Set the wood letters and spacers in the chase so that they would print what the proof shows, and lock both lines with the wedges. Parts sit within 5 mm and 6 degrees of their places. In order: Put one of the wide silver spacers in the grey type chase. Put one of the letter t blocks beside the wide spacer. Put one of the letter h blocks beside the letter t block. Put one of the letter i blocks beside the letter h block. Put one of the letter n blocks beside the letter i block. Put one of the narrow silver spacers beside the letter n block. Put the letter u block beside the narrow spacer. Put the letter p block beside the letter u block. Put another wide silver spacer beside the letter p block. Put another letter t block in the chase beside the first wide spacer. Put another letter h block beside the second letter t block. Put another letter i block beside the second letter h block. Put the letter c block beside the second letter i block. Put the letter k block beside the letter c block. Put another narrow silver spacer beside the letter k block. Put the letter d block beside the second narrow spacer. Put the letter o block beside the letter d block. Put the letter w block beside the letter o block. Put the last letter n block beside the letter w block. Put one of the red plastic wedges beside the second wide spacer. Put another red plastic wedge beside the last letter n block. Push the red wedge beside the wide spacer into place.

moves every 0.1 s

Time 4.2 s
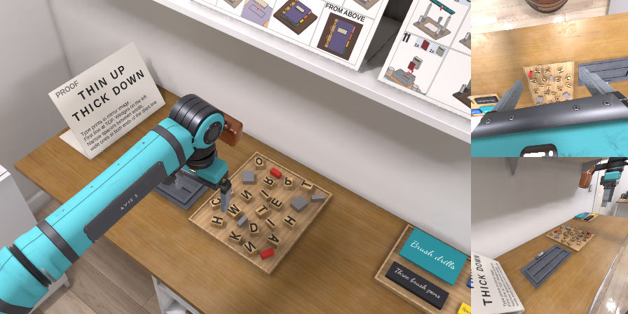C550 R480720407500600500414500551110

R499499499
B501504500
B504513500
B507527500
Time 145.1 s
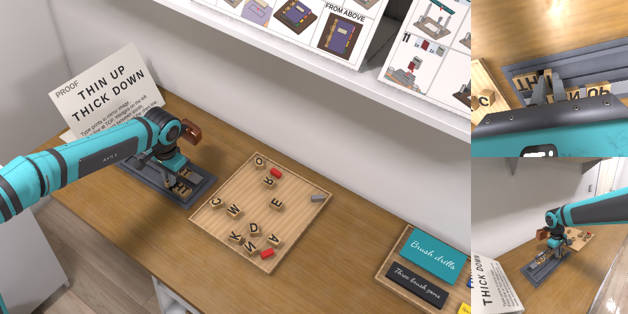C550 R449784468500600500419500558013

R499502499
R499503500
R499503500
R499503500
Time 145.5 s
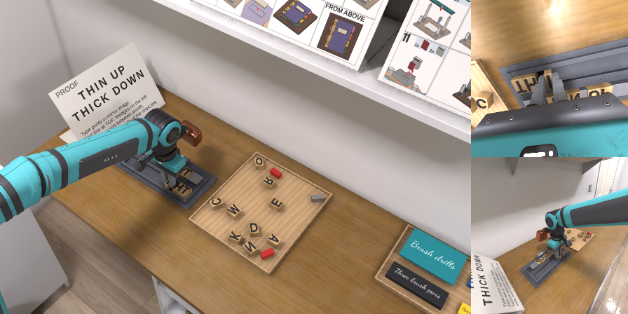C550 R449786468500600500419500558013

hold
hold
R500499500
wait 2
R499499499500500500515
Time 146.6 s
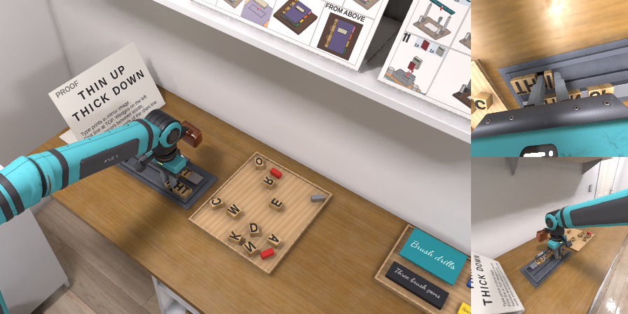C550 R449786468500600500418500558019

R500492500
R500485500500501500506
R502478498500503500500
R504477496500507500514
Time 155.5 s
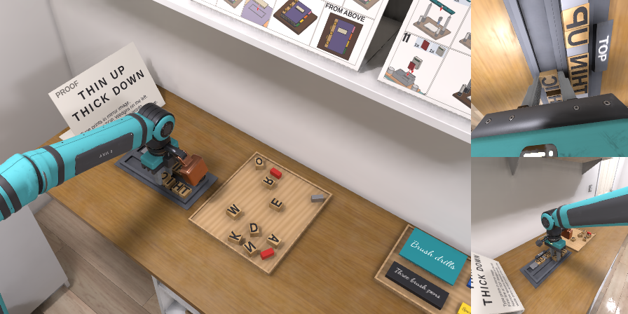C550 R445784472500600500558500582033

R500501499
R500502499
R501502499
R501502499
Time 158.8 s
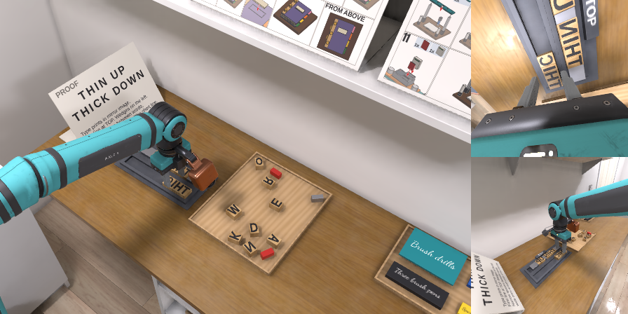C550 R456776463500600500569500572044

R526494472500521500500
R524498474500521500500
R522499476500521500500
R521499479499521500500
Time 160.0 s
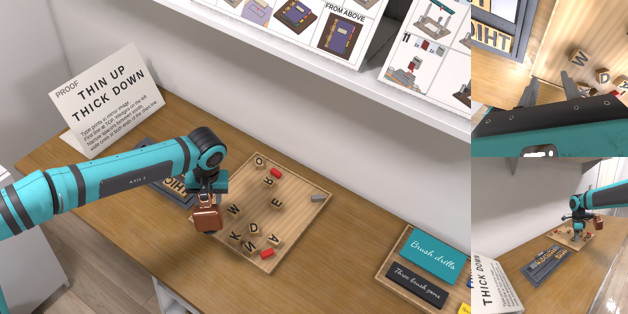C550 R481775439500600500600500497044

R524498475499521500500
R528500471499520500500
R531504468500520499500
R530508470500517499500
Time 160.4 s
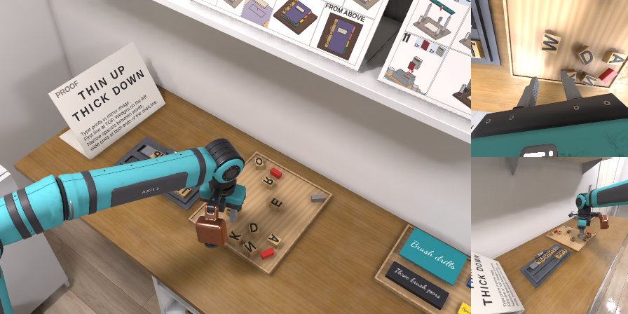C550 R492775429499600500595501470044

R524510475500513499500
R514511485499508500500
R506511493
R500508498
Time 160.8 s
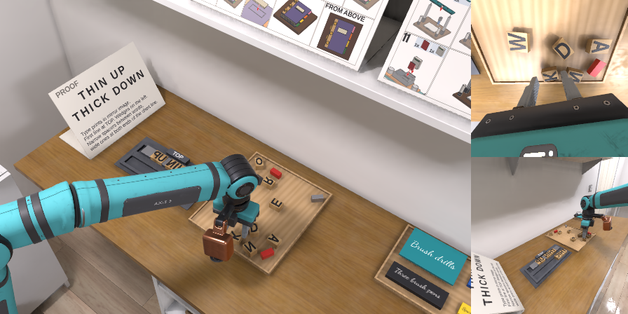C550 R499780422499600500591501458044

R499505500
R498502500
hold
hold
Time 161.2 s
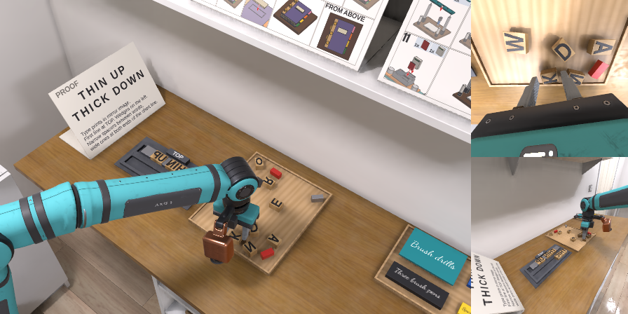C550 R499782422500600500591500458044

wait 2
R498500499
R497501499
R497504499
R498505500
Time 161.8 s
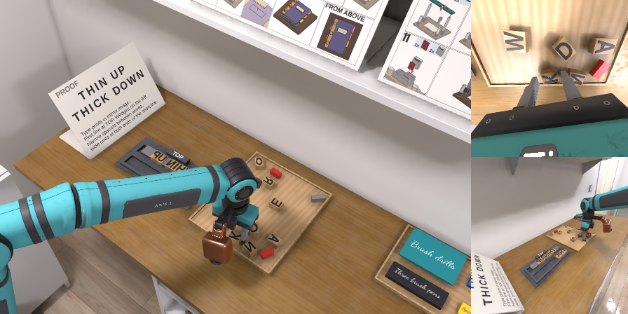C550 R499783422500600500591500458044

R499506500
R499505500
R499504500
R499503500
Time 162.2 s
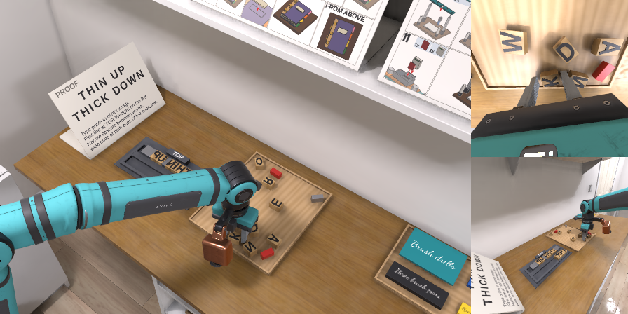C550 R499785422500600500591500458044

hold
hold
hold
R498499499500500500495
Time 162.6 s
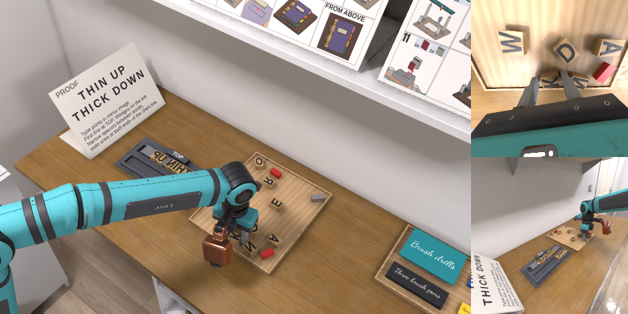C550 R499786422500600500591500458044

hold
R499499500500500500495
hold
R499499500500500500495
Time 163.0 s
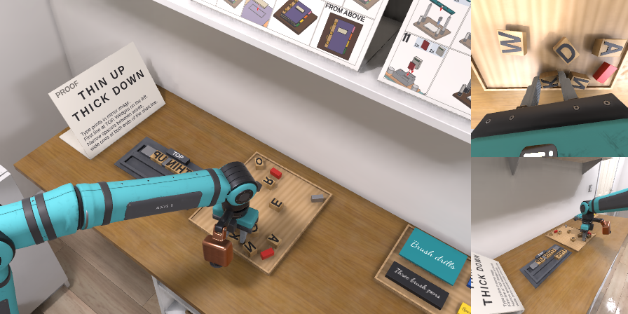C550 R499786422499600500591500458034

hold
R499498499500500500495
hold
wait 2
R498492500
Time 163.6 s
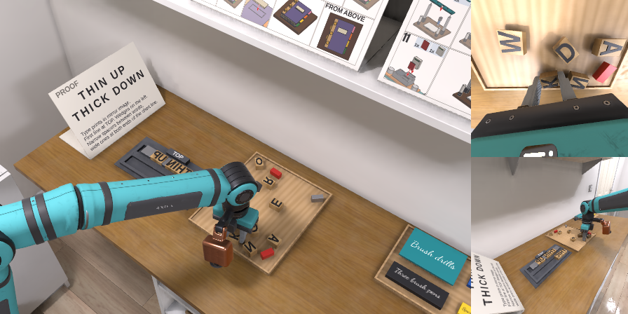C550 R499786422499600500591500458033

R498485500
R495476503501498499500
R491472507501495499500
R481474517500489500500
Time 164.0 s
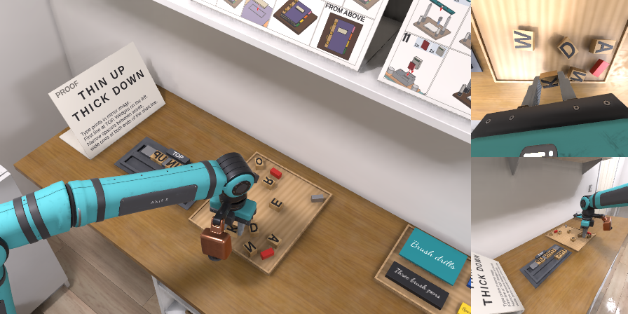C550 R497777424500600500592500462033

R472481526500484500500
R468488530500481500500
R468492528500480500500
R471496525500480500500
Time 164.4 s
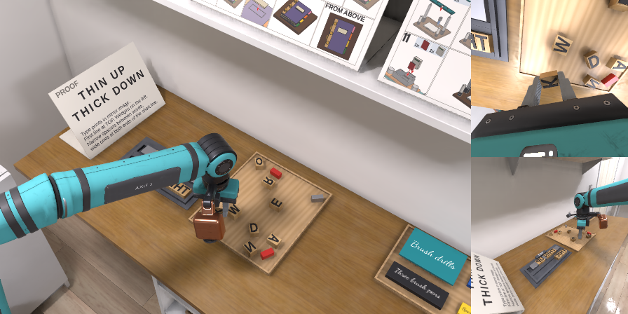C550 R485773435500600499599500486033

R473499523500480500500
R475499521501480500500
R476499520501480500500
R478499520501480500500
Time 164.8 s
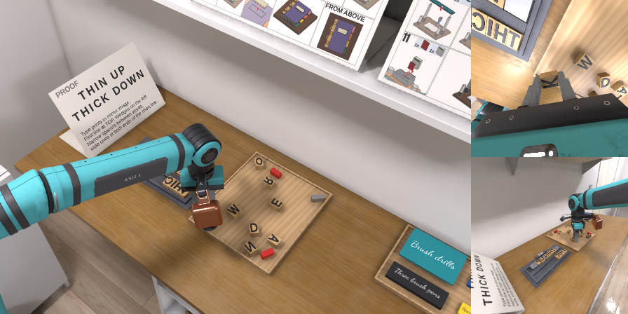C550 R476774443500600500599500513033

R479499519500480500500
R480499518500480501500
R480499518500480501500
R479499519500480500500
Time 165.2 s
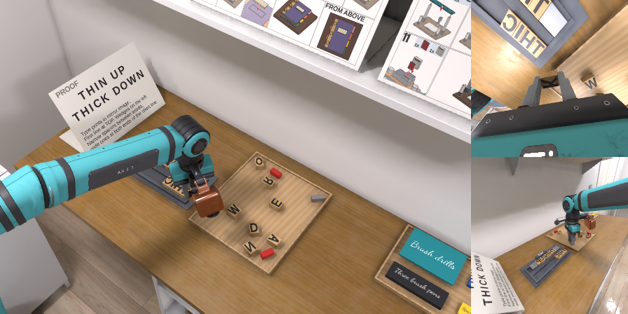C550 R469774450500600500592501539033

R478499519500480500500
R476498521501481500500
R475499522501481500500
R473499525501480500500
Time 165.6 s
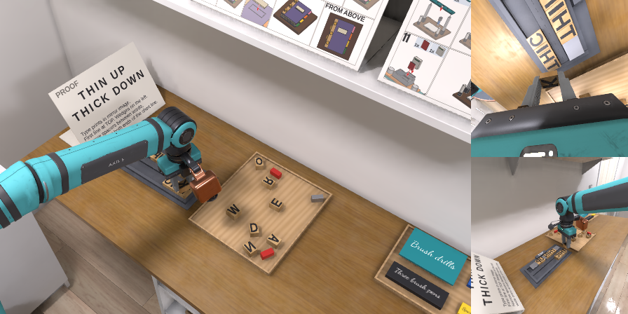C550 R460774458500600500579500561033

R470501527500480500500
R467504530500480500500
R465508531500482500500
R470513528501485500500
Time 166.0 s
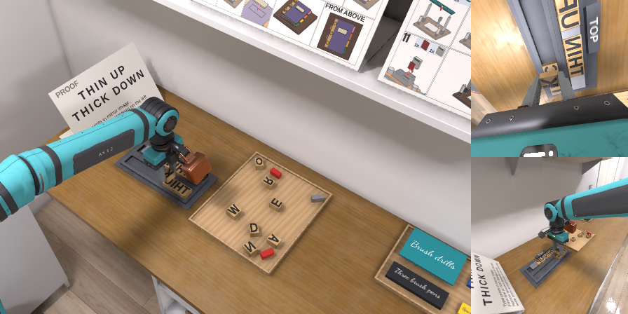C550 R447776469501600499561500579033

R477517521501490501500
R487517511501494501500
R495514504
R499508500
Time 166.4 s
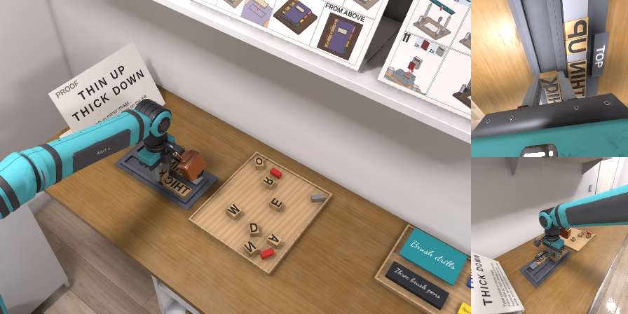C550 R443782473500600500555500584033

R500504499
hold
R499500499
hold
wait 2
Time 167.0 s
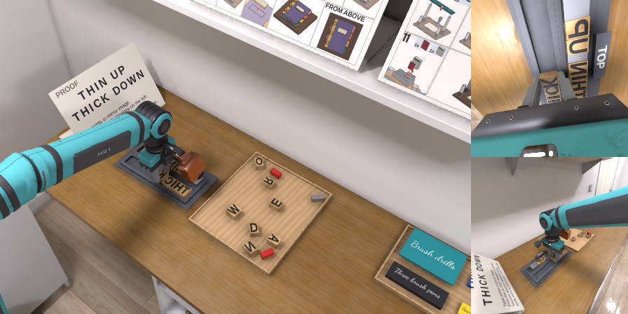C550 R443784473500600500555500584033

R499499498500502500500
R499499498500503500500
hold
R500499499
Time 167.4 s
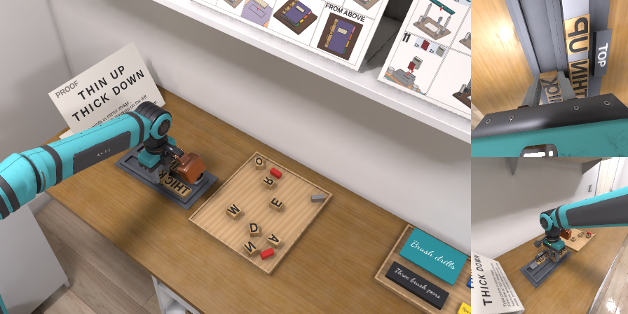C550 R443784473500600500557500582033

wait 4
R499500500
R500501500
R500502499
R500502499
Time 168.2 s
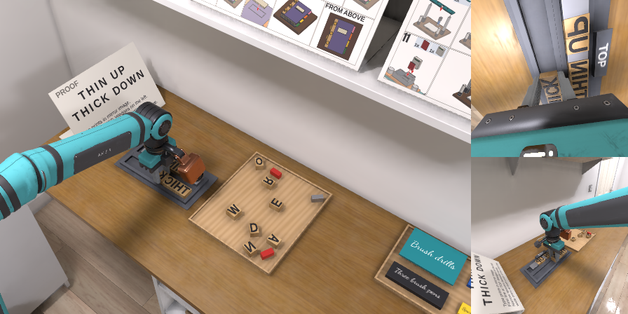C550 R443784473500600500557500582033

R499503499
R499502499
R500501498
R501500498
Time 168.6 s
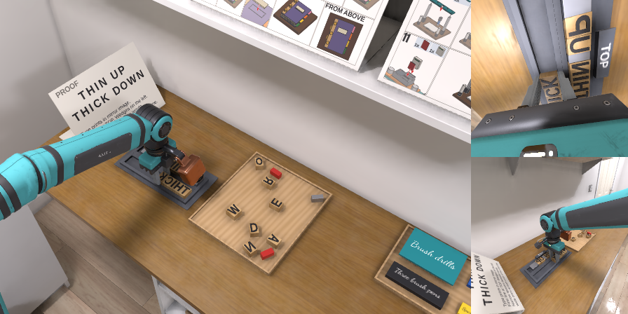C550 R443786473500600500557500582033

R501500498
hold
hold
hold
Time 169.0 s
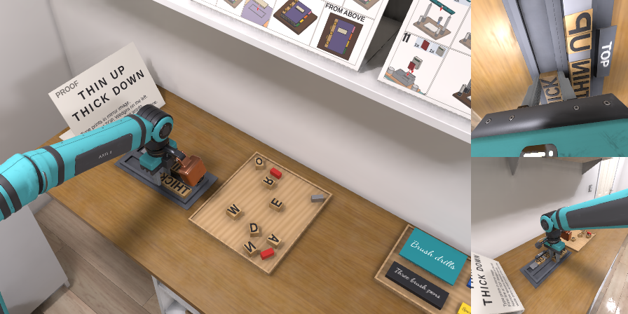C550 R444786473500600500557500582033

R499499499500500500514
R499499499500500500506
hold
hold
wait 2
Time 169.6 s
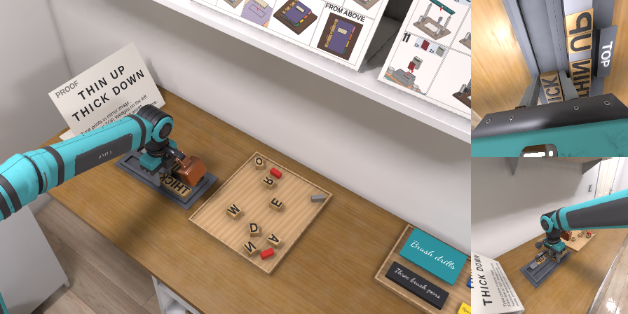C550 R444786473500600500557500582039

R499493499
R501486499500501500504
R506479499
R513477498500502500500
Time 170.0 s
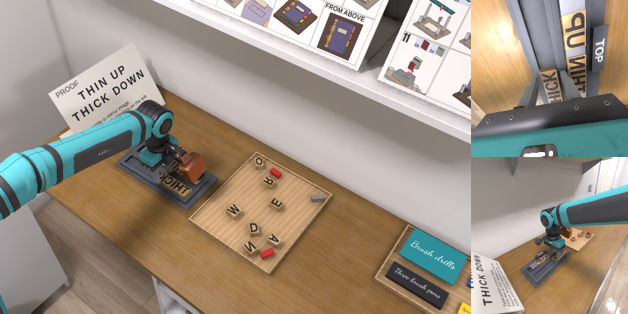C550 R445781472500600500558500582043

R527479496501504500500
R539484493501507501500
R548489492501509502500
R550492491501509502505
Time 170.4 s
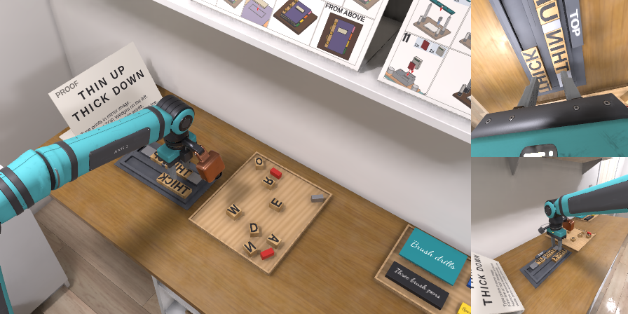C550 R460775471498600501565501576046

R550495490502509501500
R549497489502510501497
R549498490502512501500
R550499491502513502500
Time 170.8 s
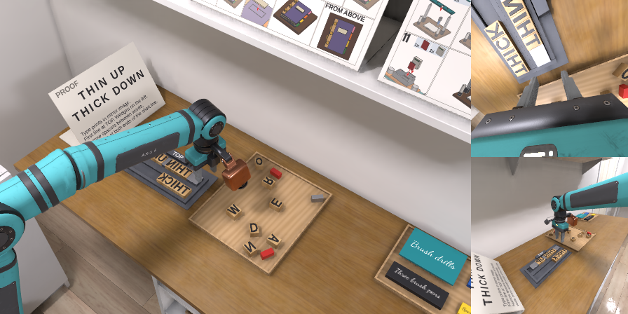C550 R479774467496600505575500566045

R549498492502513502500
R549498491502513501500
R549498492503514501500
R549499492503515501500
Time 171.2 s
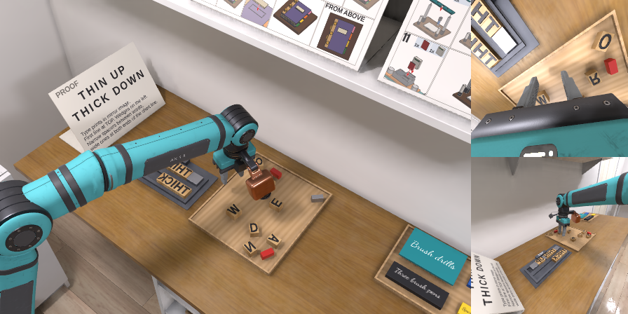C550 R499774465494599509586500551045

R550500493503515501500
R550499493503514501500
R549498492503513501500
R549498491503513501500
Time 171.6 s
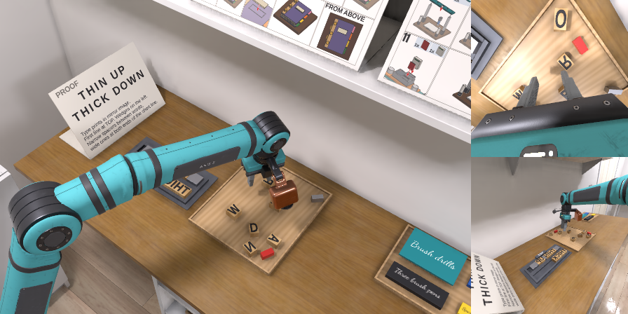C550 R518774462494599514594501535045

R549499491503512500500
R549500492503511500500
R550500492502509500500
R550501492502508500500
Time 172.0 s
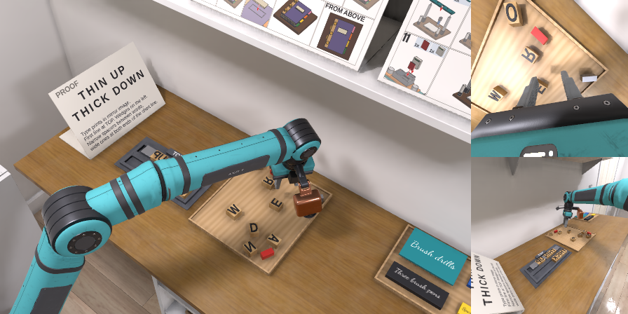C550 R538775459495598517598501521045

R550502491502508500500
R549503491502507499500
R542506492502506499500
R532509494501504499500
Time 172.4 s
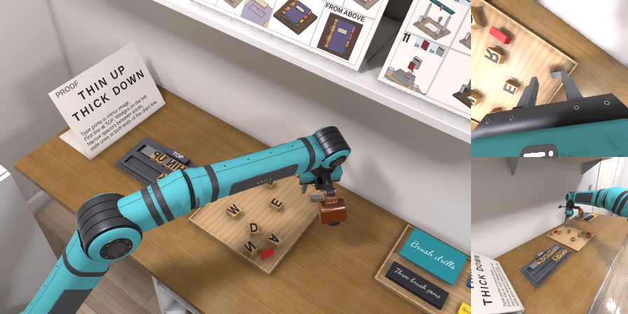C550 R556777457497598520599500513045

R518512496501503500500
R506514498
R499514499
R498513499
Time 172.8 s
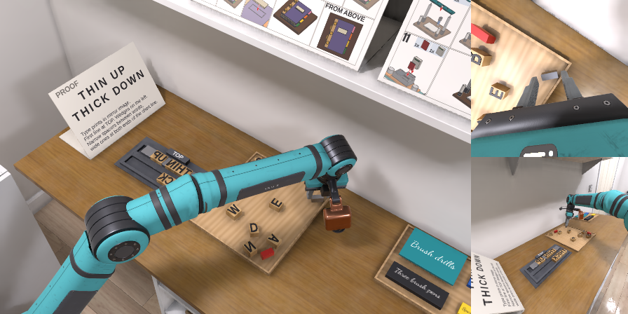C550 R559783456497598521599501511045

R499511500
R499508500
hold
hold
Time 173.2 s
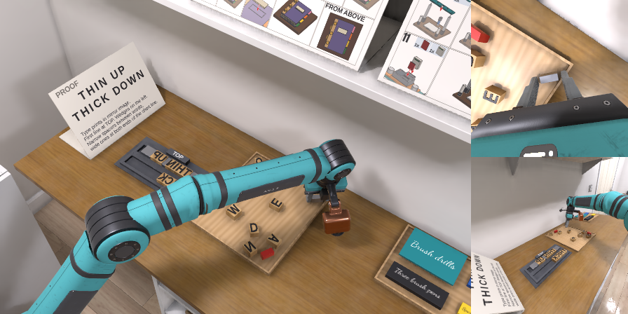C550 R559786456497598521599501511045

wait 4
R498498500
hold
hold
hold
R499498500500500500495
hold
hold
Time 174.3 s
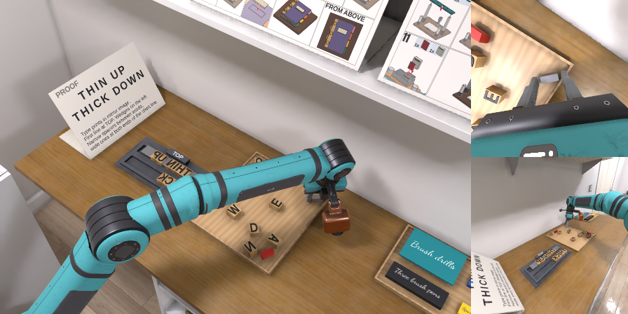C550 R559786456497598521599501511045

hold
R498499499500500499495
hold
R499498500500500500495
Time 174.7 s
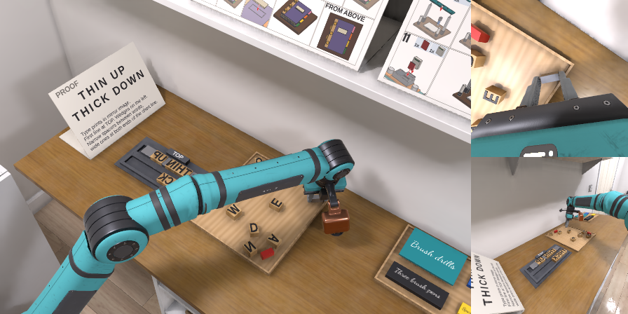C550 R559786456498598521599500511033

hold
R499498500500500500495
hold
hold
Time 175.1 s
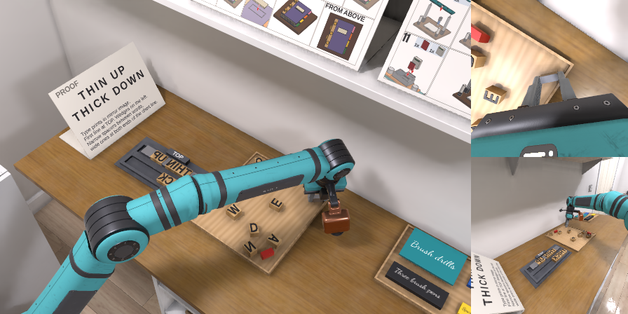C550 R559786456498598521599500511033

hold
R499492500
R498484500
R493476500500499500500
R486473502500498500500
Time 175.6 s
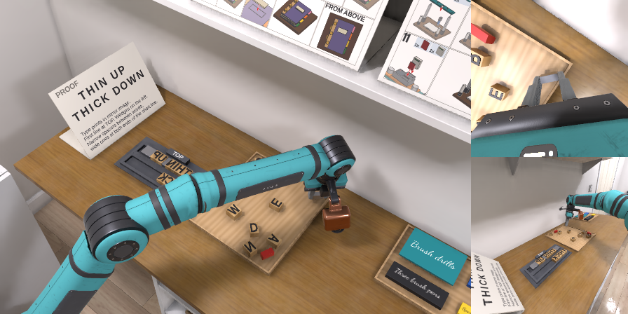C550 R558782456497598521599500511033

R471476505500495500500
R457482508500493500500
R448488509500492500500
R446491509500491500500
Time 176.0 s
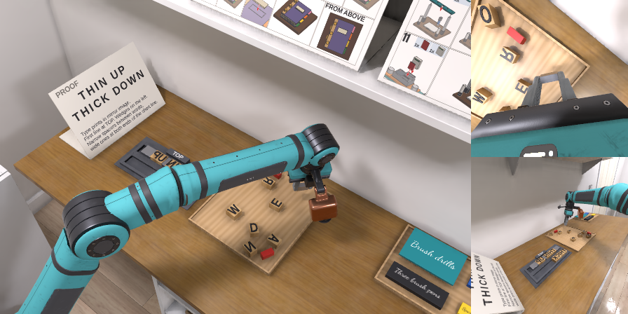C550 R544775459496598520598500519033

R446494510500490500500
R446496510500490500500
R446498510500489500500
R445499510500488500500
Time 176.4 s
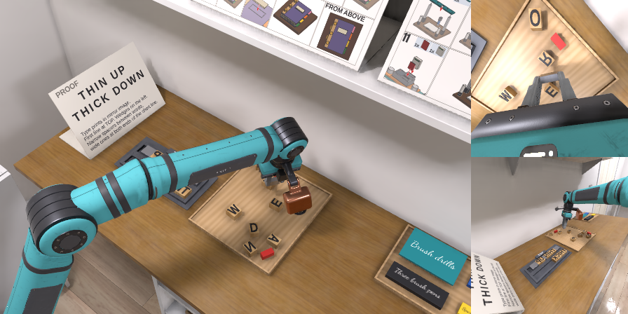C550 R524774462494598520595500532033

R445499510500486500500
R445498510500486500500
R446497509500486501500
R446498509500486501500
